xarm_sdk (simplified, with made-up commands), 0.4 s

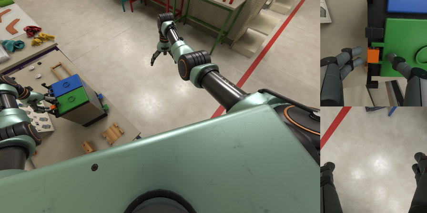R 664 -200 377, -12 3 -99, 19 98 1, 126, tips 0 -84 140, 12 82 142, -12 83 141. L 566 561 309, 1 -1 -100, 28 -96 2, 48, tips 0 36 146, 12 -29 146, -12 -29 146. Base. Camera 113 -16 921, 40 -12 -91, -27 -96 0
right.set_servo_cartesian([663.5, -200.1, 377.2, 179.5, -7.2, 168.8])
right.set_gripper_position(850)
right.move_thumb(0.0, -83.8, 140.5)
right.move_index(11.5, 82.3, 141.7)
right.move_middle(-11.5, 82.7, 141.3)
left.set_servo_cartesian([566.4, 561.4, 309.1, 179.0, -0.4, 16.3])
left.set_gripper_position(321)
left.move_thumb(0.0, 36.0, 145.9)
left.move_index(11.5, -28.7, 146.2)
left.move_middle(-11.5, -28.8, 146.2)
base.move(0.0, 0.0, 0.0)

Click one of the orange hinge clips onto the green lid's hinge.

right.set_servo_cartesian([663.6, -199.8, 377.3, 179.4, -7.2, 168.8])
right.move_thumb(0.0, -83.7, 140.6)
right.move_index(11.5, 82.8, 141.3)
right.move_middle(-11.5, 82.8, 141.2)
left.set_servo_cartesian([565.8, 563.3, 321.5, 179.3, -0.3, 16.4])
left.set_gripper_position(246)
left.move_thumb(0.0, 27.4, 145.0)
left.move_index(11.5, -25.7, 146.2)
left.move_middle(-11.5, -25.8, 146.2)
base.move(0.0, -0.1, 0.0)
